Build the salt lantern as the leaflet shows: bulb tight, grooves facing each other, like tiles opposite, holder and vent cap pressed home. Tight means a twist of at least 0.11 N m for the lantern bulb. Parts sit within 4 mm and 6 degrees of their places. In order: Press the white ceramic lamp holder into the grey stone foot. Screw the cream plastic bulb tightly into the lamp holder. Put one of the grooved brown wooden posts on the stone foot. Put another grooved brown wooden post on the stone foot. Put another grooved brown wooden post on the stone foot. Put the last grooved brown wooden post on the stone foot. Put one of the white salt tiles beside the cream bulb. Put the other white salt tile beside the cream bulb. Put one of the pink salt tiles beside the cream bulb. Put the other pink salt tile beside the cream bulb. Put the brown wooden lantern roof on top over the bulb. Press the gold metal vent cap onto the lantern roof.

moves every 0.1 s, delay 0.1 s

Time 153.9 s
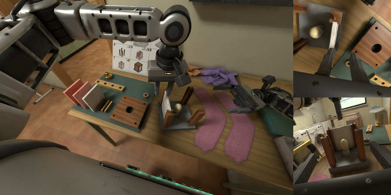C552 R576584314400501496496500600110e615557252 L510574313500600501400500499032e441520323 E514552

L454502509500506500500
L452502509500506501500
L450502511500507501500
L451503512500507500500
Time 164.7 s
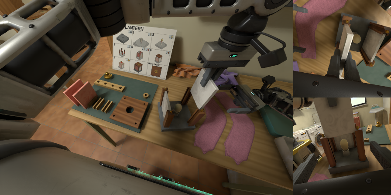C552 R576584314400501496496500600110e615557252 L548562313499600500400499495010e476510313 E514552

L501504501
L501507501
L501509500
L500511498
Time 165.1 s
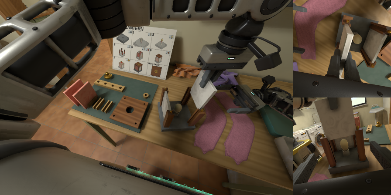C552 R576584314400501496496500600110e615557252 L549564313499600500400499495010e477511314 E514552

L499513498
L500514499
L501515500e499506501
L501515500e501504500
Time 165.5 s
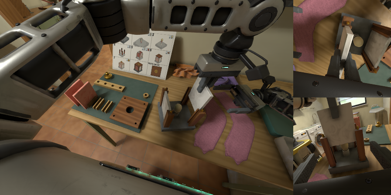C552 R576584314400501496496500600110e615557252 L549570313499600500400499495010e477514315 E514552

L501515500
L500514499
L500514500
L500515500
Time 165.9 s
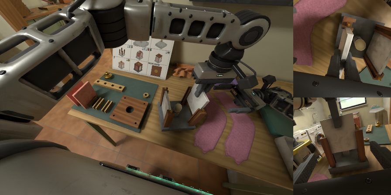C552 R576584314400501496496500600110e615557251 L549577313499600500400499495010e477517315 E514552

L500516501
L500516500
L500515500
L500513500
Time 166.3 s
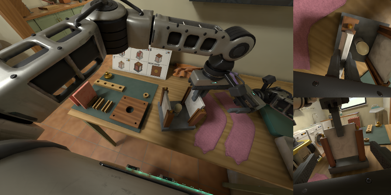C552 R576584314400501496496500600110e615557251 L549584313499600500400499495010e477521315 E514552

L500510500
L500507501
L501505501
L501503500
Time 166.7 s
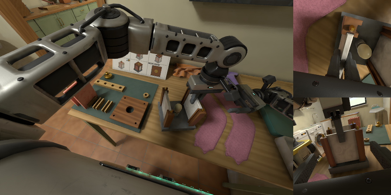C552 R576584314400501496496500600110e615557251 L548589313499600500400499495010e477524316 E514552

L500503500
L500502500
hold
hold
L500501500500500499522
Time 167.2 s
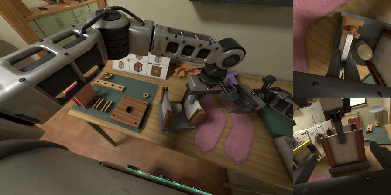C552 R576584314400501496496500600110e615557252 L549590313499600500400499495010e478525316 E514552

L500500500
hold
hold
hold
hold
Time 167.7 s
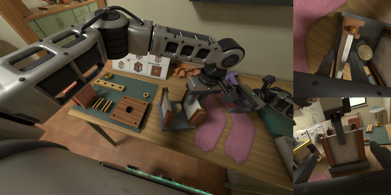C552 R576584314400501496496500600110e615557252 L548590313500600500400500495032e477525316 E514552

L500497500
L499493500e500494500
L499488500e501489499
L499483500
L500478499
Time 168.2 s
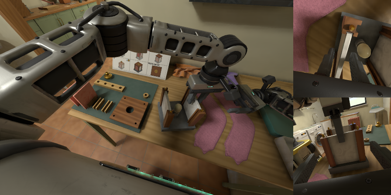C552 R576584314400501496496500600110e615557252 L548587313500600500400500495032e477522316 E514552

L499475500
L495477501
L488481502
L474489504500502501500
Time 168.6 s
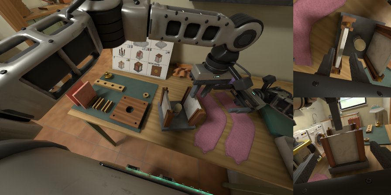C552 R576583314400501496496500600110e615557252 L547576313500600500400500495032e475517316 E514552

L460497506500504501500e462493512
L453501506500505500500
L451503506499504500500
L450503506499504500500
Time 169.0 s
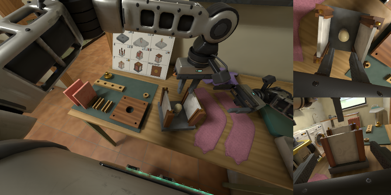C552 R576584314400501496496500600110e615557252 L532574315500600501400500500032e460514320 E514552

L450503508500505500500
L450503510500505501500e452501499
L450503511500504501500e452500495
L451501511500504501500e451500491
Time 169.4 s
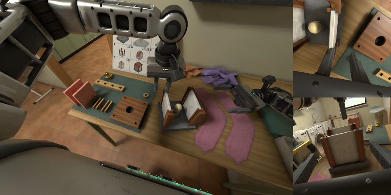C552 R576584314400501496496500600110e615557252 L507576320500600501400500508032e432516321 E514552

L451499510500505501500
L450499510500505501500
L449501510500504500500
L450502509499504500500
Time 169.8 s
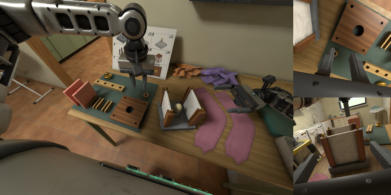C552 R576584314400501496496500600110e615557251 L487575324500600501401500514032e415517317 E514552

L451501507499505501500e459505475
L452501507500505501500e463504473
L452502507500504501500e465506471
L451502507500504500500
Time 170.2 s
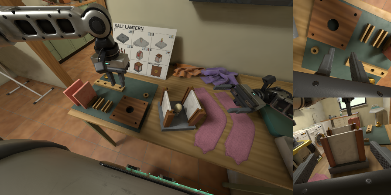C552 R576584314400501496496500600110e615557252 L465576327500600500402500521032e396520306 E514552

L450503506500504500500
L450503507500504501500
L451504509500505501500
L450503510500505500500
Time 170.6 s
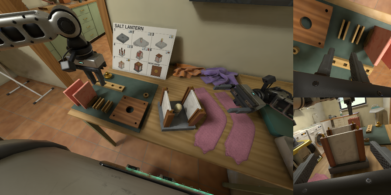C552 R576584314400501496496500600110e615557252 L443577331500600500404500527032e383524291 E514552

L451503509500504500500
L461506507501503501500
L473510504501503501500
L486516502
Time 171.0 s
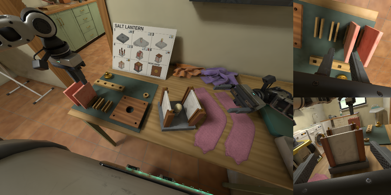C552 R576584314400501496496500600110e615557252 L422580335500600501406500533032e375528278 E514552

L496520500
L500522500
L501522500
L500519500
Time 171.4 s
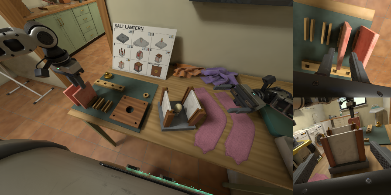C552 R576584314400501496496500600110e615557251 L419587335500600501406499534032e375529277 E514552

L498516499
L498511499
L499506500
L500503500
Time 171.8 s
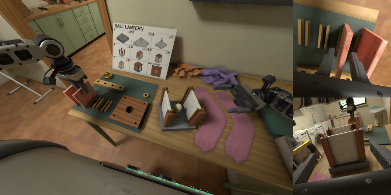C552 R576584314400501496496500600110e615557252 L419594334499600501406499534032e375530277 E514552

hold
hold
L500500500500500500468
hold
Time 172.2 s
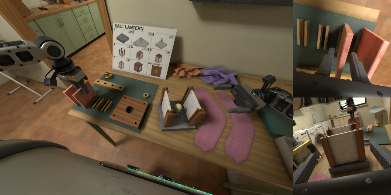C552 R576584314400501496496500600110e615557252 L419595334500600501406499534032e375530277 E514552

hold
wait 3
L500498500
L500496500
L500493500
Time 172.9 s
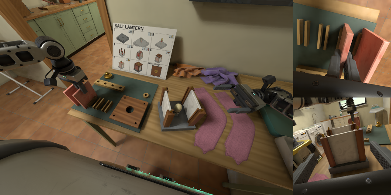C552 R576584314400501496496500600110e615557251 L419595334499600501406499534010e375530277 E514552

L501491500
L501487500
L501483500
L502477499
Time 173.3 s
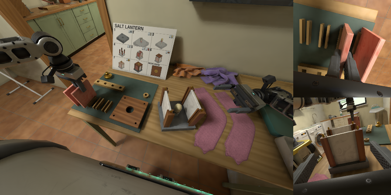C552 R576584314400501496496500600110e615557251 L419591334499600501406499534010e375530277 E514552

L503472498
L506470498
L510471498499499500500
L517476499499492500500
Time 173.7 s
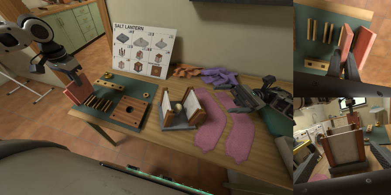C552 R576584314400501496496500600110e615557251 L420580334500600501406499534010e375529277 E514552

L524481500500486500500e508490515
L531485500500483500500e510487519
L535487500500482500500
L536487499500482500500
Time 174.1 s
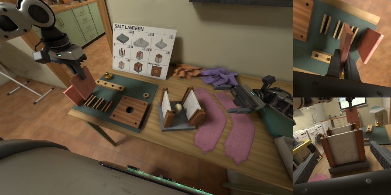C552 R576584314400501496496500600110e615557252 L430571333500600500401500517010e379525284 E514552

L535486498500481500500
L534487498500481500500
L534487499500482500500
L535486499500482499500
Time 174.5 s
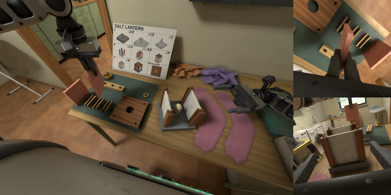C552 R576584314400501496496500600110e615557252 L446566333499600500401499488010e386520295 E514552

L536485498501481499500
L537485498500481500500
L537486499500482500500e528484520
L536487499500482500500e529482517
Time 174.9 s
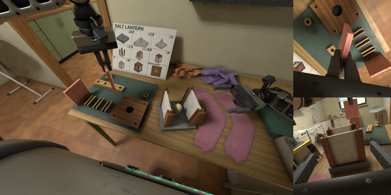C552 R576584314400501496496500600110e615557252 L462559332499600500408499461010e396515304 E514552

L536486499500481500500
L537485499500481500500
L537486499500482500500
L537490497501482499500
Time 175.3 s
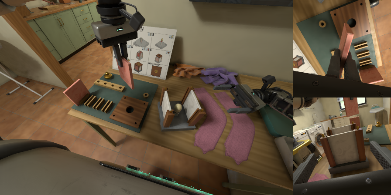C552 R576584314400501496496500600110e615557252 L478554331499600500423499436010e410508312 E514552

L536493495501482499500e531487508
L535496496500482500500e531487506
L535498497500483500500
L535498497500483500500
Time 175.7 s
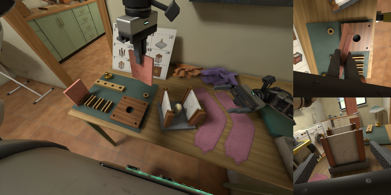C552 R576584314400501496496500600110e615557252 L496550329499600500446499416010e428502316 E514552

L536497497500482500500
L538499497500482499500
L538501497500483499500e536493499
L537501496500483500500
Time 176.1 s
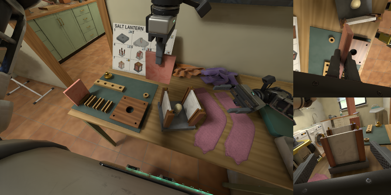C552 R576584314400501496496500600110e615557252 L513550328499600499471499404010e444499317 E514552

L536499495501483500500
L534500496500483500500
L530502498500483499500
L521504499500489499500
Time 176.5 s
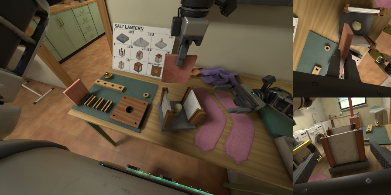C552 R576584314400501496496500600110e615557252 L529550326499600499497499400010e459499315 E514552

L512505499500496500500
L504507499500499500500
L500508500
L499508500
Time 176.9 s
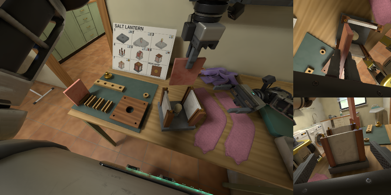C552 R576584314400501496496500600110e615557252 L533554326499600499505499400010e462500315 E514552

L499507500
L499507500e499500500
L499507501
L499504501
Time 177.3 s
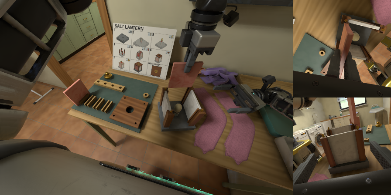C552 R576584314400501496496500600110e615557251 L533557326500600499505499400010e462501316 E514552

hold
L500500500
hold
hold
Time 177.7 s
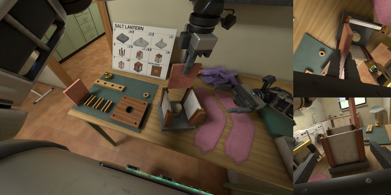C552 R576584314400501496496500600110e615557251 L533558326500600499505499400010e462502316 E514552

hold
L500500500
L501501500
L501501500
L501501500
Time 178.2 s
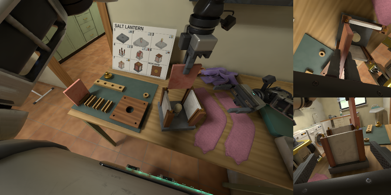C552 R576584314400501496496500600110e615557251 L533559326500600499505499400010e462502316 E514552

hold
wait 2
L499499501
L498499501
hold
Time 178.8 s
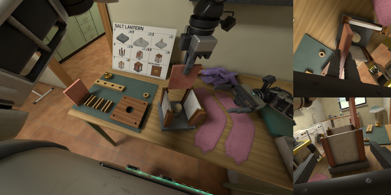C552 R576584314400501496496500600110e615557251 L533559326500600499505499400010e462502316 E514552

L500500500
L500502500
L500504500
L500504499
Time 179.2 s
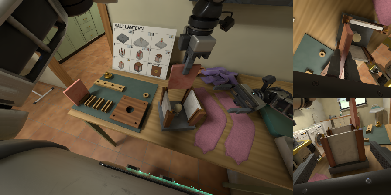C552 R576584314400501496496500600110e615557251 L533560327500600499505499400010e461503316 E514552

L500504499
hold
hold
hold
